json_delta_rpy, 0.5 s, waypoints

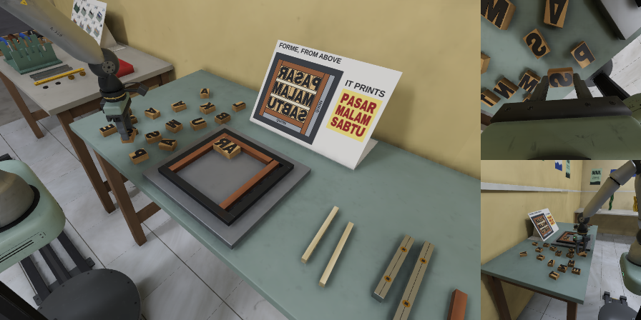R 410 37 74, 0 0 -100, -68 -74 -1, 49. Base. Camera 113 -730 587, 55 51 -66, 67 -74 -1

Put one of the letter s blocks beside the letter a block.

{"arm": {"position": {"x": 55.1, "y": -91.4, "z": 16.7}, "rotation": {"roll": -0.3, "pitch": 0.0, "yaw": 37.7}, "grip": 0.34}, "base": {"forward": 0.0, "left": -0.8, "turn_left": 0.0}}
